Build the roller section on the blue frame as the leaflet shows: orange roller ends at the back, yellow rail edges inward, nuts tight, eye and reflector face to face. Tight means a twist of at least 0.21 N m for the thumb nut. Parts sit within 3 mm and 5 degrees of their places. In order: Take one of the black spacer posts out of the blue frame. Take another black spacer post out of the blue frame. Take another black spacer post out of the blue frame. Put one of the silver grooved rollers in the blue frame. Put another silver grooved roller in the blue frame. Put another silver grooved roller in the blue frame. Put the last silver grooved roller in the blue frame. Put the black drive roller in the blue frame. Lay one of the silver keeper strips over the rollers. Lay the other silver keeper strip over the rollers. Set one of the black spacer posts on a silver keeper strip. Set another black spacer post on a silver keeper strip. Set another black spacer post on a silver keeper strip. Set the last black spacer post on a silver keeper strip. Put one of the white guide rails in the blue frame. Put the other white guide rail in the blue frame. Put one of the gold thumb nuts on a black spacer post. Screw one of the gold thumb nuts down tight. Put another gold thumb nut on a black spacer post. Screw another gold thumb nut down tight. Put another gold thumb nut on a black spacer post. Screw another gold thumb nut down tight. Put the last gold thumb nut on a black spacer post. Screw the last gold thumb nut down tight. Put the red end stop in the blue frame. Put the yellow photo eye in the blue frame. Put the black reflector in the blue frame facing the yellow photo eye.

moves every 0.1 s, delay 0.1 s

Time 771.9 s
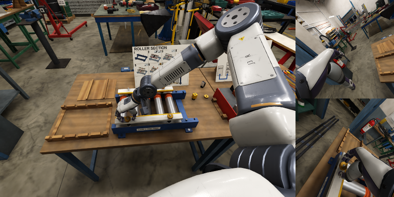C546 R474632342500600501400500493038t516520624i523573625m506573625r490540566l478539559e561531342 L367543273482591538541542419096t515512623i521394624m504394625r487393622l472396602e375554166

R501501500499474500500e521555502
R501501501500469500500
R500501502500460500500
R499501501500454500500
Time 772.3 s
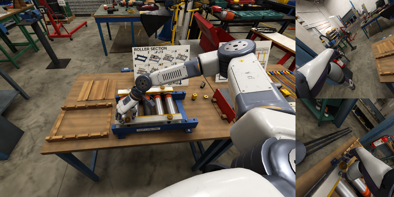C546 R475633342500600501410500456038t516520624i523573625m506573625r490540566l478539559e569552343 L367544273482591538541542419096t515512623i521394624m504394625r487393622l472396602e375554165

R500501500499455500500
R500501500500463500500
R500501500500472500500
R500501501500482499500e482500502
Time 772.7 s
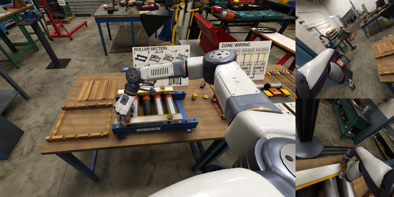C547 R475633342499600500447500415038t516520624i523573625m506573625r490540566l478539559e560560345 L367545273482591538541542419096t515512623i521394624m504394625r487393622l472396602e375554165

R500501501500491499500
hold
R500500500
hold
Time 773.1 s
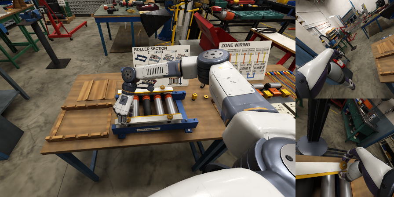C546 R475633342500600500458500409038t515520624i523573625m506573626r490540566l478539559e555560345 L367545273482591538541542419096t515512623i521394624m504394625r487393622l472396602e375554165

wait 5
Rt500503500i500498501m500496500
R500500499t500504500i500496501m500494500
Rt500504500i500496500
Rt500499500i500493500m500500499
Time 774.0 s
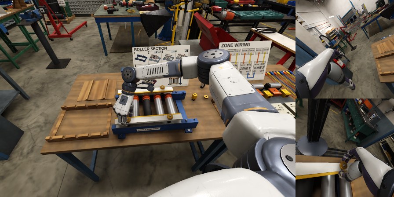C546 R475633342500600500458500409036t515521624i523572626m507572626r490540566l478539559e555560345 L367544273482591538541542419096t515512623i521394624m504394625r487393622l472396602e375554165

Rt500499500i500494500
Ri500494500
Ri500493499
Ri500492499
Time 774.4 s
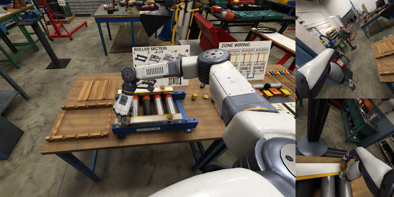C546 R475633342500600500458500409033t515521625i524566626m507572625r490540566l478539559e555560346 L367545273482591538541542419096t515512623i521394624m504394625r487393622l472396602e375554165

Rt500502500i500498499
Rt502519496i498492497m499492498r500500499l501500499
Rt503534489i497485494m499485495r500500497l501500497
Rt505539483i496480492m499481493
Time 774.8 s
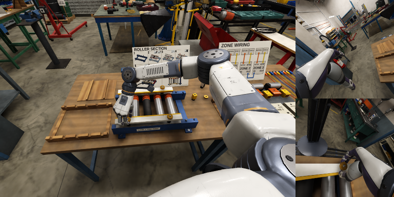C546 R475633342500600500458500409026t515525624i524562625m506570625r490540566l479539559e555560346 L367544273482591538541542419096t515512623i521394624m504394625r487393622l472396602e375554165

Rt504533485i497479492r500500497
Rt504534484i496477491m500483493r500500497l500500498
Rt503533485l500500498
Rt502526490i497481493m500487496r500500497l500501498
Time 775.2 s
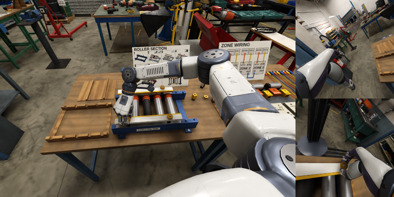C546 R475633342500600500458500409018t516531623i523561625m506566624r490540562l479539556e555560345 L367544273482591538541542419096t515512623i521394624m504394625r487393622l472396602e375554165

Rt501529488i503478491r500500497l500501498
R498500502500502500500t500535484i503475489m499486494l500501498
R499500502500509500500t500535483i499476489m499485493r500501498l500501498
R499500501500517501500t500535483i498477490l500501498
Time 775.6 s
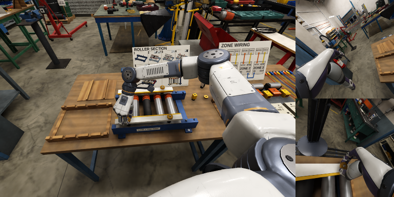C546 R475633342500600500458500409018t518530624i522561626m506565624r490540559l479540554e555560346 L367544273482591538541542419096t515512623i521394624m504394625r487393622l472396602e375554165

R499500502501526501500t499535483i502475489r499501498
R498500503501534500500e527491496
R498500503500543500500
R498500502500545501500t502535483i501475490m501486494r500502499e526480495
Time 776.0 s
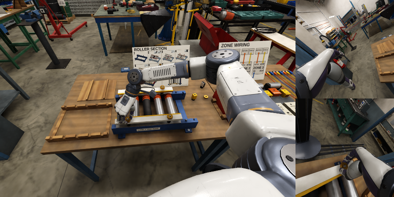C546 R475633341501600500431501427014t518533623i519561625m505562622r490541556l478541551e563559345 L367544273482591538541542419096t515512623i521394624m504394625r487393622l472396602e375554165

R498501502500540501500e515473496
R498500504501534501500i500477491m500485494 Le500500500
R499501507501531500500t499532484i503477490m499485493
R501500511501528500500t496518490i502481492m499485494e497473499
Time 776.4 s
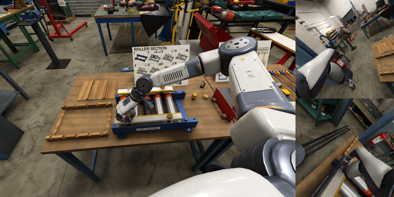C546 R474632340501600499404501473000t525549617i517554624m506560622r490543555l479541551e569548344 L367544273482591538541542419096t515512623i521394624m504394625r487393622l472396602e375554166

R505501508500526500500t494512493i501480491e504492498
R507501503500524500500t493510495i499479491e514512497
R508501500500524500500t492511494i497478491m500488495e519527497 Le499502501
R508501500500527500500
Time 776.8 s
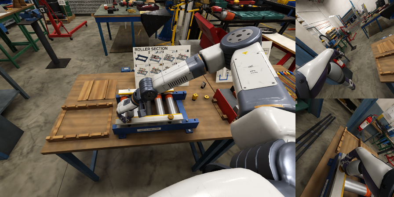C547 R474632341500600500400500508000t529557614i522555625m506555621r490543555l479541551e571544342 L367545273482591538541542419096t515512623i521394624m504394625r487393622l472396602e376554165

R507501501500531500500t491513493i495477490m499486494l500501499
R507502500500531500500t491515492i495476489m497484492
R507502500500526500500
R507502499500517499500t491517491i494476489m497483492
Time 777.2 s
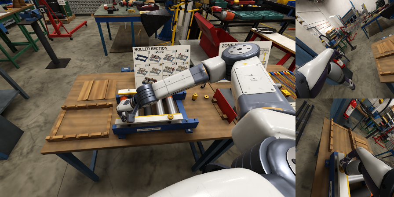C547 R474632341499600500408500539000t530555615i523553626m508557623r490543555l479542551e574555342 L367545273482591538541542419096t515512623i521394624m504394625r487393622l472396602e376554165

R507502498500509499500t491517490
Rm498484492
R507502496t491517489i493474488m500485492
hold
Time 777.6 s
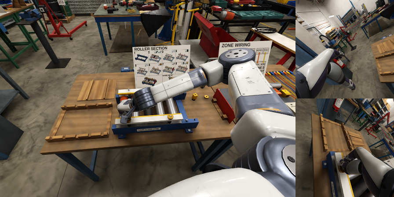C547 R474632342499600501418499557000t530556616i523554627m504553623r490543555l479542550e573558342 L367545273482591538541542419096t515512623i521394624m504394625r487393622l472396602e376554164

Rt491518489i493474487
Rm498485491
hold
hold
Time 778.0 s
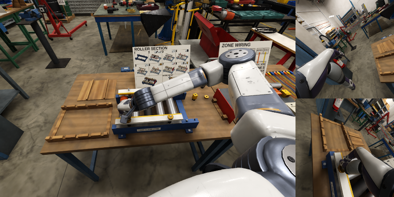C547 R474632342499600501418499558000t531555616i524553626m507552623r490543555l479542550e573558341 L367545273482591538541542419096t515512623i521394624m504394625r487393622l472396602e376554164

hold
R505501496
R502501498
R500500499
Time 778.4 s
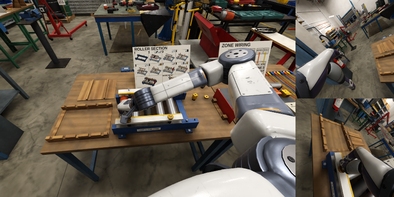C547 R474632342499600501418499558000t531556616i524553626m505551623r490543555l479542550e573558342 L367545273482591538541542419096t515512623i521394624m504394625r487393622l472396602e376554164

R499498500t493518489i493477489
R500494499t491509495i496485493m500494496r500499502l500499502
R501489498500499500500t487490505i500500499m501504501r500497506l500498504
R503486498500497500500t488464514i502523502m501523504r500499507l500497506
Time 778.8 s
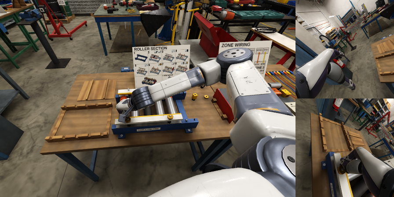C547 R472633343500600500418500558000t531566610i523547625m505546621r490543556l479542551e571558342 L367545273482591538541542419096t515512623i521394624m504394625r487393622l472396602e375554164

R504485498501493500500t488457514i502527501m502527503r500500507l500499505
R506491496500489499500i503527502m501522502r500499506l500499505
R504497495500485500500t486463511i502523503m501509501
R503500498499482500500t492486501i500506500r500499502
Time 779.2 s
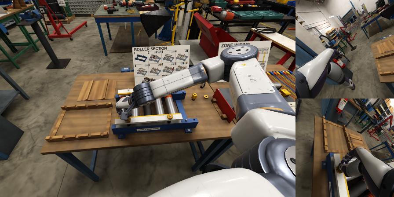C546 R473628343500600500414500550021t523534623i523568625m506572625r490541564l479540557e572555343 L367544273482591538541542419096t515512623i521394624m504394625r487393622l472396602e375554165

R503501498499480500500t495494500l500500501e504486499
R503501498500480500500 Le500500500
R504501498500480500500e499485500
R503505499500481500500 Le498506503
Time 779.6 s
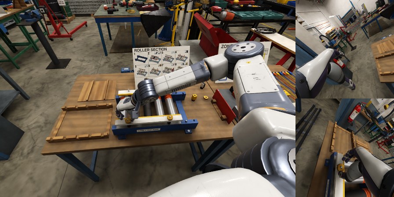C546 R474630342500600500404500526038t516520624i524573625m507574625r490540566l479539559e575552341 L367546273482591538541542419096t515512623i521394624m504394625r487393622l472396602e376555164

R500504502500482500500
R500509500500484500500e494497501
R499505500500486501500 Le500499500
R500506500500490500500
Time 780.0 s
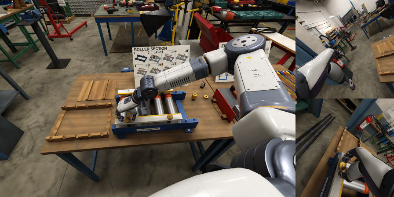C546 R475630341500600500400500502038t515520624i523574625m507574625r490540566l479539559e573547342 L367544273482591538541542419096t515512623i521394624m504394625r487393622l472396602e375555165

R500504500500493500500
R501506500
R501503500
hold
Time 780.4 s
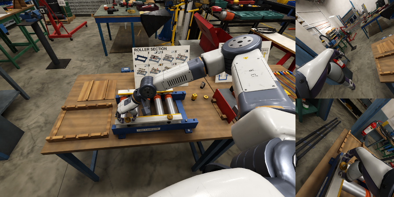C546 R475633342500600500400500491038t515520624i523574625m507574625r490540566l479539559e571548343 L367545273482591538541542419096t515512623i521394624m504394625r487393622l472396602e375555165

hold
hold
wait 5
Rt500505500i500495500m500495500
hold
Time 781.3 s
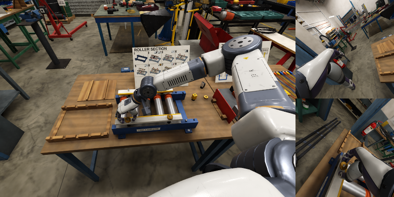C546 R475633342500600500400500491038t515520624i524574625m507574625r490540566l478539560e572549342 L367545273482591538541542419096t515512623i521394624m504394625r487393622l472396602e375555165

Ri500495500m500495500
Rt500504500i500495500m500495500
Rt500503500i500495500m500495500
Rt499503500i500495500m500495500
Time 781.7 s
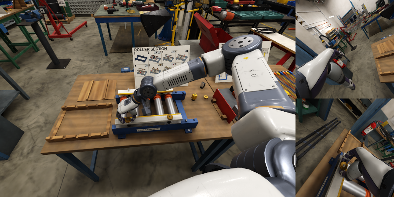C546 R475633342500600500400500491027t516525624i524568626m507567626r490540566l478539560e572549342 L367545273482591538541542419096t515512623i521394624m504394625r487393622l472396602e375555165

Rt499504500i500494500m500494500
Ri500494500m500494500
Rt500505500i500494500m500494500
Rt500505500i499493499m500499499
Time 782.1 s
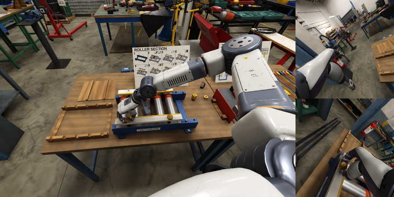C546 R475633342500600500400500491021t515527625i525563626m506563626r490540566l478539560e572548343 L367545273482591538541542419096t515512623i521394624m504394625r487393622l472396602e375555165

R502503501t500506500i499496499
R504503502t502513496i498491497m500491496r500500499l501500499
R505503502t504529489i497483494m499482493r500500497l501500497
R505503501t506541479i495476490m499476489
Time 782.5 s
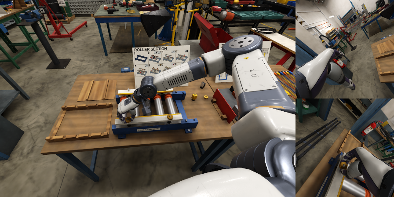C546 R475633342500600500400500491017t514530625i525562626m506563625r490540566l478539559e572549342 L367545273482591538541542419096t515512623i521394624m504394625r487393622l472396602e375555165

R506502500t505539480r500500497
R506502498r500500497l501500498
R503503495i489470488m501489493r500500497l501501498
Rt508526486m500494498r500500497l500500498
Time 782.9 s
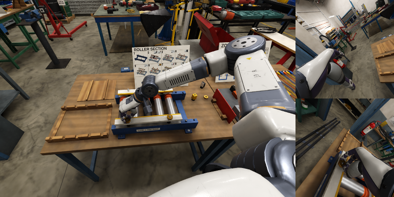C547 R476633343499600500400499492000t511544620i530568628m505545618r490540562l479539556e573549341 L367545273482591538541542419096t515512623i521394624m504394625r487393622l472396602e375555164

Ri489467488r500500497l500500498
Rt507527486i491465487l500500498
Rt506528485r500501497l500501498
hold
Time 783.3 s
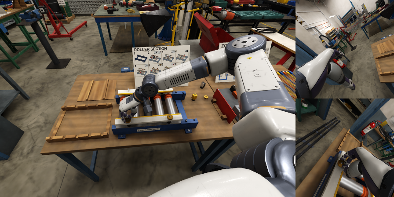C547 R476632343500600501400500492000t514543621i529569628m506543619r490540559l479540553e574548341 L367545273482591538541542419096t515512623i521394624m504394625r487393622l472396602e375555164

hold
Rr500501499l500501499
hold
hold
R501506493499505499500r499501499l500501499
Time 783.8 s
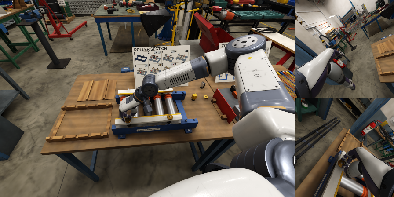C547 R476632343500600501400500492000t514543621i527570628m506543619r490542557l479541552e574548341 L367545273482591538541542419096t515512623i521394624m504394625r487393622l472396602e375555164

R501507493499512499500
R501507492499516500500
R500507492499516500500
R500507493498512500500
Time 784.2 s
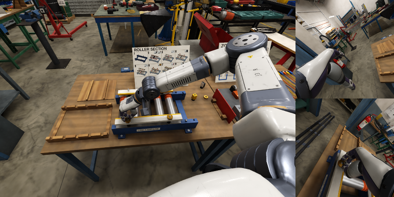C546 R476632343500600502400500505000t514543621i527570628m506543619r490542556l478542551e574547342 L367545273482591538541542419096t515512623i521394624m504394625r487393622l472396602e375555165

hold
hold
hold
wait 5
R499505497
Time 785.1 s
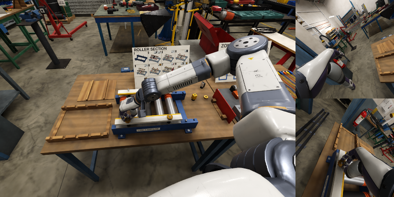C547 R477632343500600501401500516000t514542621i526570628m506543619r490542556l478542551e575548341 L367545273482591538541542419096t515512623i521394624m504394625r487393622l472396602e375555165

R500502499t506528485i494468489r500501500
R500500500t504519492i494471491m500501500r500500502l500499501
R500498500t502503499i495484495m500509503r500498506l501498505
R500496498t501478504i493505499m500528507r500498505l501497506
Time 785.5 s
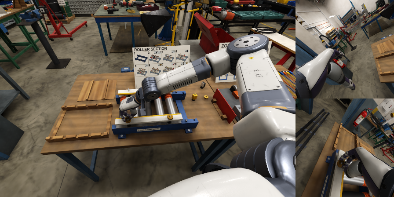C547 R477632344501600500401501516000t514543621i532567628m506544619r490543556l478542551e575548341 L367545273482591538541542419096t515512623i521394624m504394625r487393622l472396602e375555165

R498494499t501474504i496506498m501530507r500498507l501498506
R497494499500497502500t500474503i497506497m501528506l500499504
R497498498500494503500t500489501i497503497m500521503r500500504l500500502
R495499499501492503500t500499500i498500499m500510501l500500502e497495500
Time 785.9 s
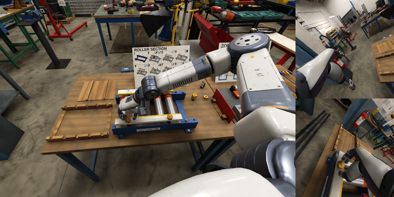C546 R476630343499600500401499513040t515519624i525574625m507573625r490540565l479539558e575547341 L367545273482591538541542419096t515512623i521394624m504394625r487393622l472396602e375555165

R494499499501491504500m499500500l500500501 Le500500500
R496500498500490504500m500495500
R499502498500490504500
R501506499500492502500m500497500
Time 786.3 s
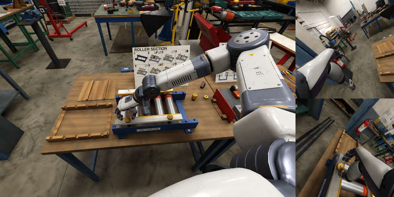C547 R474629342495600500400495502041t515519625i523574625m506576626r490540566l479539560e574545341 L367545273482591538541542419096t515512623i521394624m504394625r487393622l472396602e375555165

R500506500500494501500
R500507500499495500500
R500507500
R501505499500498500500
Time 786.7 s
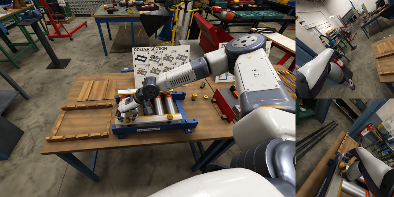C547 R474632342493600499401493492039t515520625i523574625m506574626r490540566l479539560e574548342 L367545273482591538541542419096t515512623i521394624m504394625r487393622l472396602e375555165

R501504499
hold
hold
hold
hold
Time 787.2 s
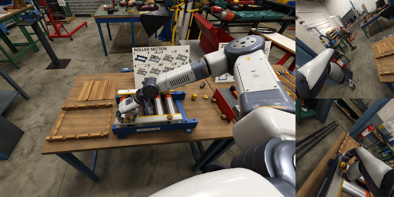C546 R474633342493600500401493491039t515520624i523574625m506574626r490540566l478539560e574549342 L367545273482591538541542419096t515512623i521394624m504394625r487393622l472396602e375555165

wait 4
R500504500
hold
R499504499
R499504500
hold
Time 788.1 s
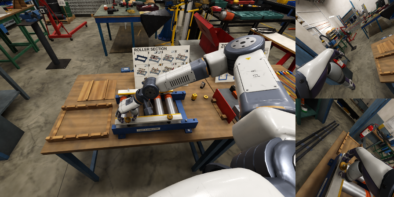C546 R474633342494600500401494491039t515519624i523574625m506574626r490540566l478539560e573549342 L367545273482591538541542419096t515512623i521394624m504394625r487393622l472396602e375555165

hold
Rt500505500i500496500m500494500
hold
Ri500496500
Rt500504500i500496500m500494499
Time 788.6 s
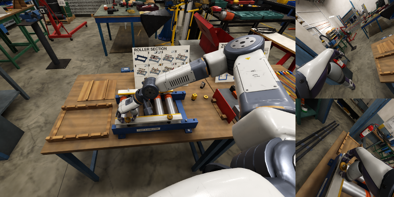C546 R474633342494600500401494491033t515522624i523571625m506569626r490540566l478539560e573549342 L367545273482591538541542419096t515512623i521394624m504394625r487393622l472396602e375555165

Rt500503500i500496500m500494499
R500504500t500504500i500496500m500495500
Rt500504500i500496500m500495500
Ri500496500m500495500
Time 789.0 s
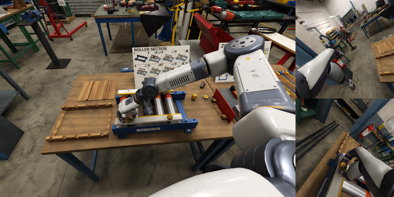C546 R474633342494600500401494491025t515525624i523566625m506564625r490540566l478539560e573549342 L367545273482591538541542419096t515512623i521394624m504394625r487393622l472396602e375555165

Rt500504500i500496500m500494499
Rt501500500i500495500m500494499
Ri500494500m501494500
Ri500494500
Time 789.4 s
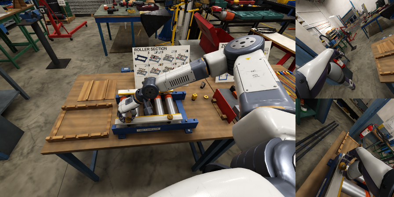C547 R474633342493600500401493491020t514527625i524564626m506560625r490540566l478539560e574549342 L367545273482591538541542419096t515512623i521394624m504394625r487393622l472396602e375555165

Ri499493500m501494500
Ri499492499m500493499
Rt502508499i499494498m500495498
Rt503524493i497487495m499487493r500500498l501500498
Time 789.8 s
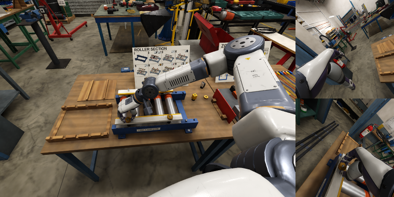C546 R474633342493600500401493491019t514525624i525559627m507559627r490540566l478539560e573549342 L367545273482591538541542419096t515512623i521394624m504394625r487393622l472396602e375555165

Rt505538485i495482491m498479488r500500497
Rt506543480i494478490m498476487l501501497
Rm498478488r500500497
Rr500500497l501501498
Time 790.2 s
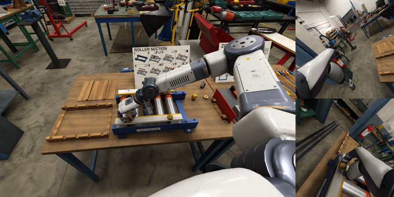C546 R474633342493600500401493491014t515528624i524557626m509558626r490540564l479539558e574549342 L367545273482591538541542419096t515512623i521394624m504394625r487393622l472396602e375555165

Rt507541480m498478488l501500498
Rm499478488r500500497l500500498
Rt513531485i488475490m499482490l500500498
Rt511520490r500501497l500500498
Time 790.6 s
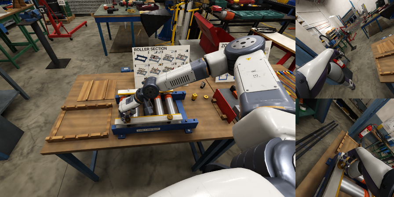C547 R474633343492600500401492491000t507549617i530558626m505550623r490540560l479540555e574549341 L367545273482591538541542419096t515512623i521394624m504394625r487393622l472396602e375555164

R503505494t512520490m498481490r500501497l500501498
R503504498t512520490i492478491m498480489l500500498
R504502500t511514494i493482492m498487492r500500501l501500500
R504500502t509502501i497491496m499496497r500500504l501498502
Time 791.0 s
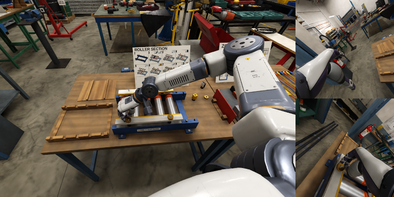C547 R473633343492600500401492491000t507549617i525556627m506550625r490541557l479540552e574549342 L367545273482591538541542419096t515512623i521394624m504394625r487393622l472396602e376555165

R504496501t505478506i502511499m500518501r500499508l500499506
R504492499t504471506i503518499m501523501
R504491497500504499500t504471506i502518498m500519500
R505494495500509498500t506475503r500500502l500500502
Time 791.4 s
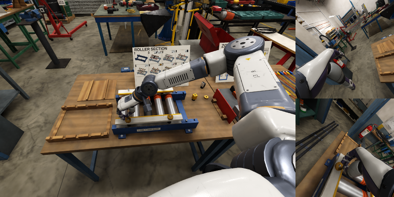C547 R473631344493600500401493491010t510539621i523564626m506564626r490540564l479539557e574549341 L367545273482591538541542419096t515512623i521394624m504394625r487393622l472396602e375555164

R502495496500514498500t504489501i500503500m499503500e503493498
R501497496500518497500t501498500i500499501m500501500 Le500500500
R500499497500520497500t499503500l500500501e505510499
R499498497500521498500 Le501497498
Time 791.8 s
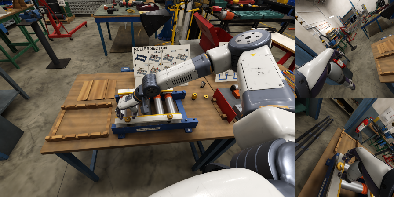C546 R475628343496600500400496508043t516516624i524575625m506573625r490540566l479539559e575545341 L367544273482591538541542419096t515512623i521394624m504394625r487393622l472396602e375554165

R500500498499521498500i500499500
R499498499499521498500
R500501500499520498500
R500502500500520499500
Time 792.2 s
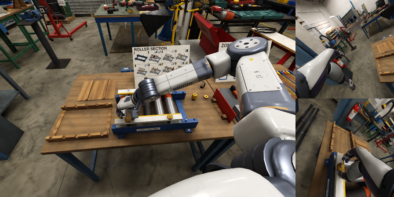C546 R474628342499600500405499532039t515520624i524574625m506573625r490540566l479539560e575550341 L367544273482591538541542419096t515512623i521394624m504394625r487393622l472396602e375554165

R500503500500520500500
R500503499500520500500
R500503499500520500500
R500504500500520500500
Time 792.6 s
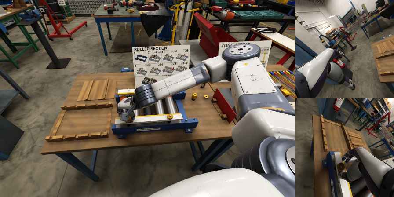C546 R475629342500600500420500560039t515520624i524574625m506573625r490540566l479539560e573555342 L367544273482591538541542419096t515512623i521394624m504394625r487393622l472396602e375554165

R499505500500520500500e485508504
R499505500500519500500
R499505500501515500500
R500505500501512500500
